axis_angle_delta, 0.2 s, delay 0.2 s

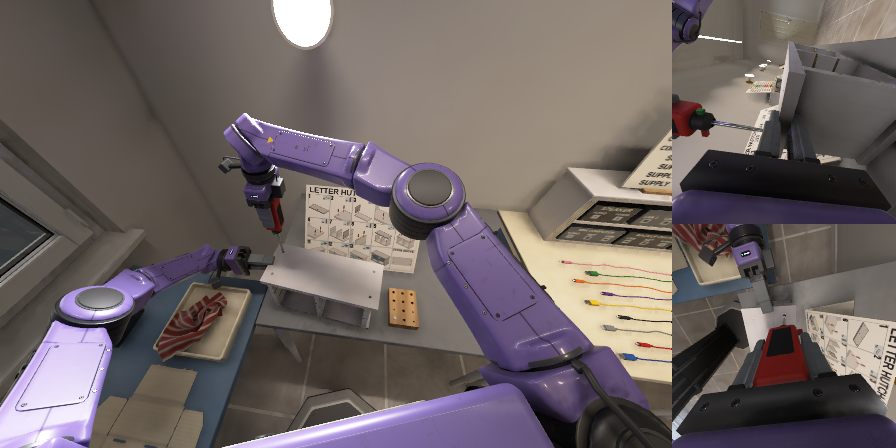R 559 80 338, 0 2 -100, 95 -30 0, 46. L 531 119 164, -24 -97 0, 0 0 -100, 16. Base. Head -10 48. Camera 127 -14 759, 66 -12 -74, -17 -98 0

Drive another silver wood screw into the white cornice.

right position: 0.1 0.0 -0.5; gripper: 3.6
left position: 0.0 0.0 -0.2; rotation: 0.07 0.35 -0.94 0.2; gripper: 0.0
base: 0.0 0.0 0.0
